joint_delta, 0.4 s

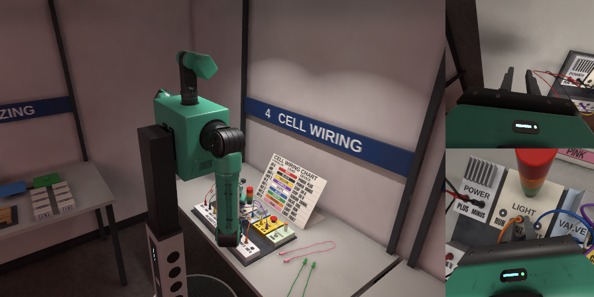R joints -5 9 -51 103 -10 -65 24, 368 53 61, 43 26 -86, 51 -86 -1, 20. L joints 75 75 -110 109 73 -59 39, 443 450 192, 0 0 -100, 0 -100 0, 27. Torso joints 879. Base. Camera -508 -1103 1089, 50 76 -42, 83 -55 -1

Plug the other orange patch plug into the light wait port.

R479514497585491435491507 L500500500501499500501500 B500500500
